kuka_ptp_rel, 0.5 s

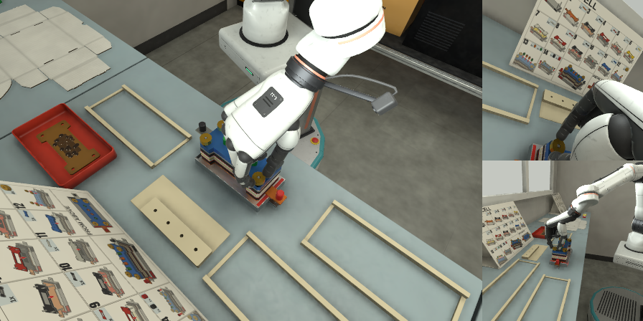R joints -64 23 91 -59 66 68, 443 529 100, 0 1 -100, 100 -3 0, 7, tips 20 46 176, 23 87 178, 10 62 90, -14 58 81, -31 58 73. Torso joints 428. Base. Camera 632 753 561, -32 -48 -82, -85 53 2

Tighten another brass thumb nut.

PTP_REL {A1 -1.27, A2 17.43, A3 -27.18, A4 -11.29, A5 44.47, A6 10.83}
GRIP(0.0)
SET_thumb({thumb_x 1.0, thumb_y 7.2, thumb_z -3.1})
SET_index({index_x 0.7, index_y -6.5, index_z -2.5})
SET_middle({middle_x -0.4, middle_y 1.1, middle_z -0.8})
SET_ring({ring_x 0.3, ring_y 2.1, ring_z -1.0})
SET_little({little_x -0.5, little_y 1.0, little_z -0.7})
